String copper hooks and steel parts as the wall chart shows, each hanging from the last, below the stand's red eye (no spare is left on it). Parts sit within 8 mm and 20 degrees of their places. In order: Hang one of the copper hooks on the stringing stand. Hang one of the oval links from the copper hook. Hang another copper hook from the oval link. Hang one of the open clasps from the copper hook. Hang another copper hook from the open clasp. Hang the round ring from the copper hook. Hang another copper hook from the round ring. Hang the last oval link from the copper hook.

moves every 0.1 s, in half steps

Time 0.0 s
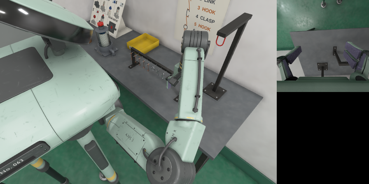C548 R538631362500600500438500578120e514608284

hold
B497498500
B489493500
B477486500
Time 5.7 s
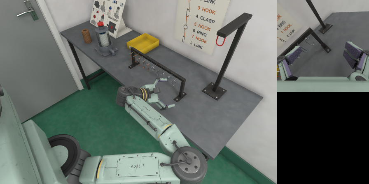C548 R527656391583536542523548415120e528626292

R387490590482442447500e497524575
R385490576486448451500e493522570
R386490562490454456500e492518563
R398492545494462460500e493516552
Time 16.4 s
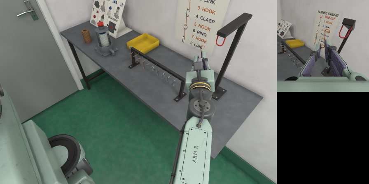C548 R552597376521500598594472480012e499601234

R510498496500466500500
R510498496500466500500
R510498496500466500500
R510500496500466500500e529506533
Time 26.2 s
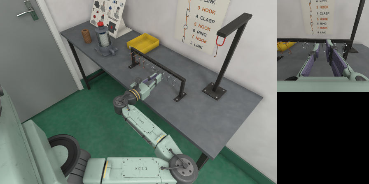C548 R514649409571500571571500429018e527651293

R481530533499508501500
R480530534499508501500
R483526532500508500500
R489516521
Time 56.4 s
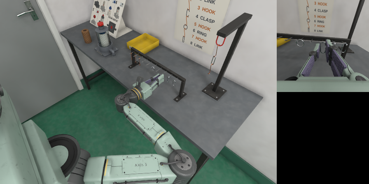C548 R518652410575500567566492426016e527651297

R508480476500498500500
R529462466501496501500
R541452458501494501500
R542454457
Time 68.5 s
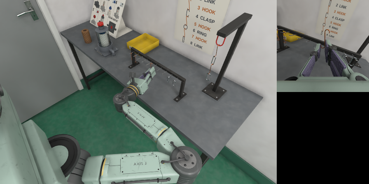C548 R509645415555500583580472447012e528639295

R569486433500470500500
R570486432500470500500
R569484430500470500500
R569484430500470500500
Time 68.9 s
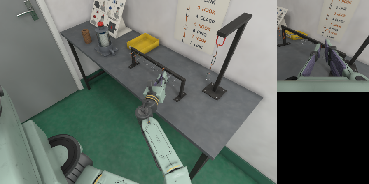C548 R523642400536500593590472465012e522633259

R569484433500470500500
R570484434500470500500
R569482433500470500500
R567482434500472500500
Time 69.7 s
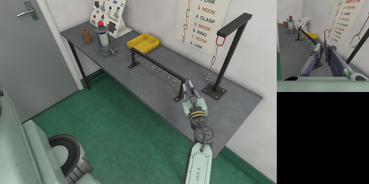C548 R547637378496501600596472504012e509643237

R531504502501466501500e533514549
R530504500501466501500e536510559
R531504499500466500500e536502561
R531506499500464500500
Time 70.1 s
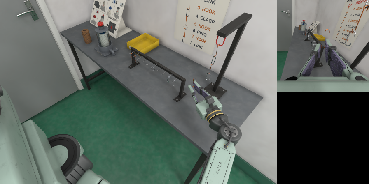C548 R555638378469500595591473530012e516645248

R531504499500466500500
R533506500500466500500
R533504500500466500500
R533506500500466500500
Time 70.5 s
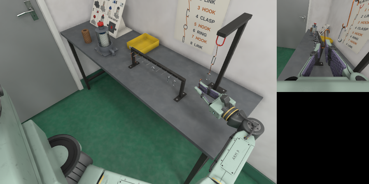C548 R562639377446500584581473552012e524644266

R530506500500468500500
R517504501500480500500
R504500502500492500500
hold
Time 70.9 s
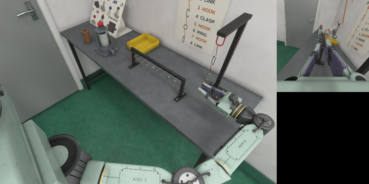C548 R565640377436499577574473562012e528642282

hold
hold
hold
R504500504
R508502509
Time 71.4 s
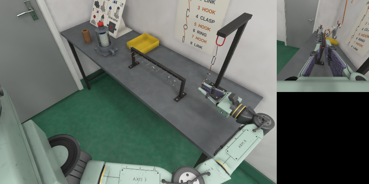C548 R565640377436500577574473561012e528642283

R511504512
R511504509
R511502509
R512502511
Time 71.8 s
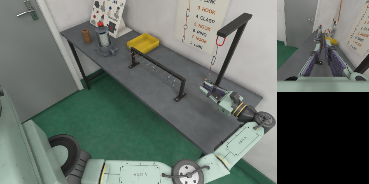C548 R568641379436500577574473561012e528642288

R512502511
R512502511
R508504506
R503508503
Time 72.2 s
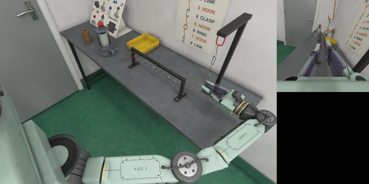C548 R570641381436500577574473562012e528641294

R500512500
R500510500
R501506499
hold
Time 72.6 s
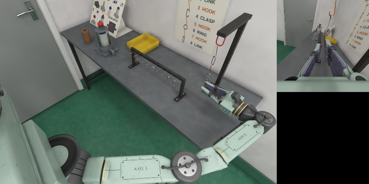C548 R570643381436500577574473561012e528642294

hold
hold
R500502500
R500504500
R500504500
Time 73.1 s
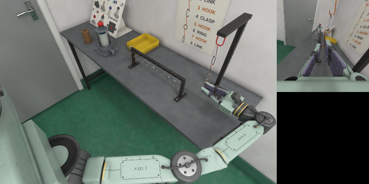C548 R570643381436500577574473561012e528642294

hold
hold
R500500500499500499514
hold
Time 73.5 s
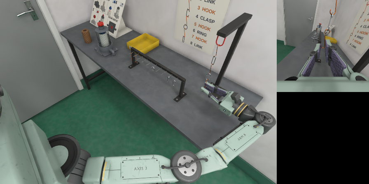C548 R570644381436500577574473562016e528642294

hold
hold
hold
hold
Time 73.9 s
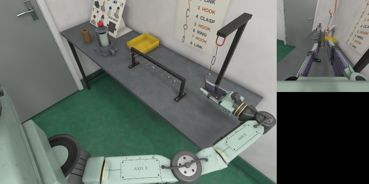C548 R570644381436501577574473562026e528642294

R504500496
R509500489
R511500488
R509500489
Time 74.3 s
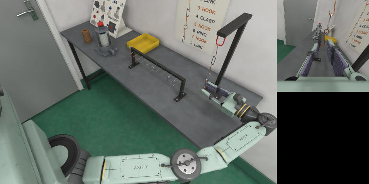C548 R572644379436501577574473561026e528642296

R509500489
R509500486501502501500
R506500486498508504500
R502500485494516508500
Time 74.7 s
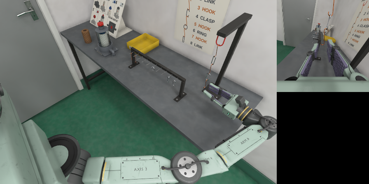C548 R573644377439500579577475559026e528642294

R501498483492520509500e494508401
R500498482494522511500e491504403
R498500483494522511500
R498502483494520511500
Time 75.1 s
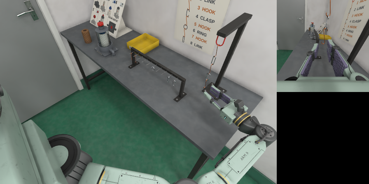C548 R573643373452500588586484547026e526643274

R498500489495512507500
hold
hold
hold
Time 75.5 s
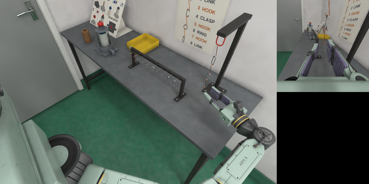C548 R573644372455500589588486545026e525644268

R487500498500514503511
R473502497500526503500
R464502492500532503500
R461500492498532504500
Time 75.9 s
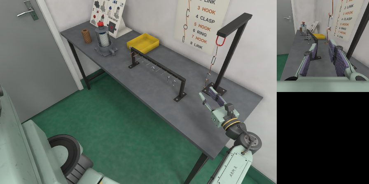C548 R568644372469500595594488531037e519646255

R461500492500532506500
R459500494501532504500
R461502495500532503500
R459504496498532504500
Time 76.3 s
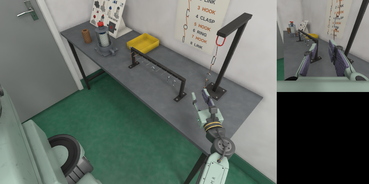C548 R559644371495499600599491505037e509648239

R461502495498530504500
R462502494500530503500
R462500494500532503500
R460500498501532504500
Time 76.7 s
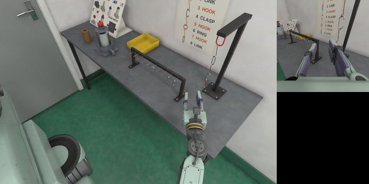C548 R552644370515500599599493485037e501646229

R452504521501530504500
R445510547500528503500
R441512561500526503500e540490539
R441510561503528503500
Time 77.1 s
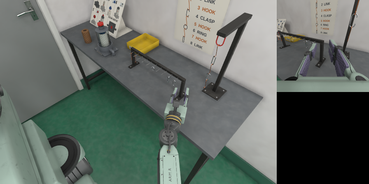C548 R539646379537500593593496463037e504642231

R439510560503528503500
R436508560500528503500
R440510559500528503500
R440510562501528501500
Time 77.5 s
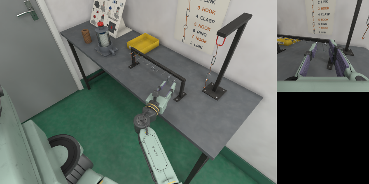C548 R528648391553500585585498447037e518646251

R443512562501528501500
R444510561501528501500
R453508556501522501500
R462506553501514501500
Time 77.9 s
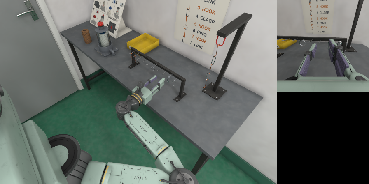C548 R515650405568500573573500432037e526655283

R469504552500508500500
R470508554500508500500
R467508553500508500500
R467506553500506500500
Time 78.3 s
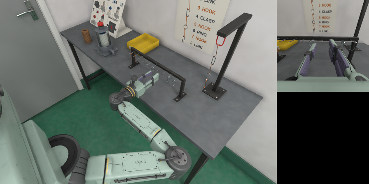C548 R510651414572500570570500428037e525658303

R466502552500506500500
R472502549500506500500
R488502538500504500500
R507500526
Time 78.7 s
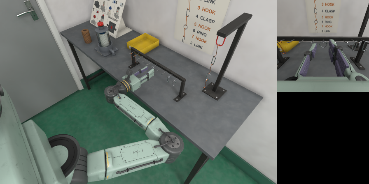C548 R505652425575500566566500425037e521659318

R518500517
R519500515
R518500514
R516500515
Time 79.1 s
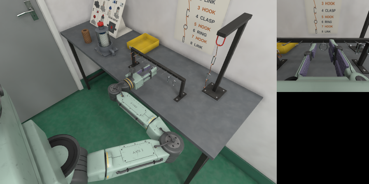C548 R509652428575500566566500425037e521658319

hold
R503500503
hold
hold
R501502499
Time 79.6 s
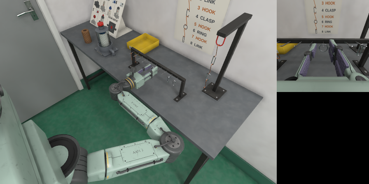C548 R510652429575500567567500425037e521658318

R504504499
hold
hold
hold
R500500500500500500486
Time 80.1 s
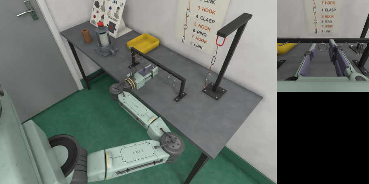C548 R510652429575500567567500425037e521658318

hold
hold
hold
hold
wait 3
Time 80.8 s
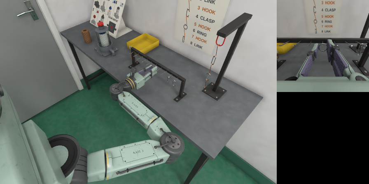C548 R510652429575500567567500425025e521658318

R500496500
R500494500
R500492500
R499492499
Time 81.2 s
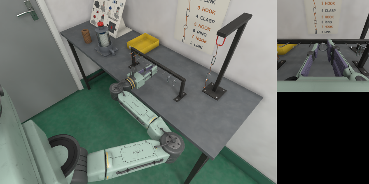C548 R510651429575500567567500425025e521658318

R493494493
R487498485
R482500483
R481502485
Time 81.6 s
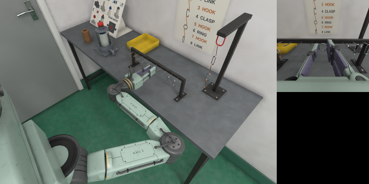C548 R507651426574500567567500426025e522658318

R480502483
R484500479
R510496464
R535492447500498500500
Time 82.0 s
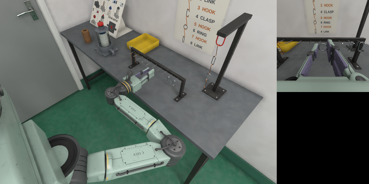C548 R506651421574500567567500426025e522659315

R552490438
R553490436500498500500
R552492438500496500500
R550494439
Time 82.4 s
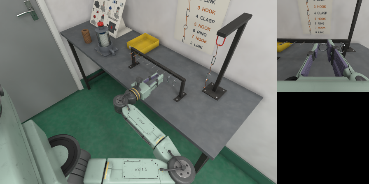C548 R518649406573500569569500427025e526657294

R552494438500498500500
R553494436500498500500
R552492438
R552490438500498500500
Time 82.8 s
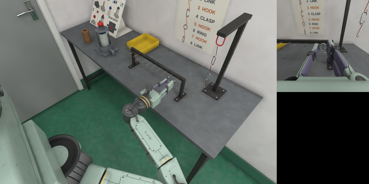C548 R527647395572500570570500428025e524654272

R554490443500498500500
R554490449
R553492455
R555494456
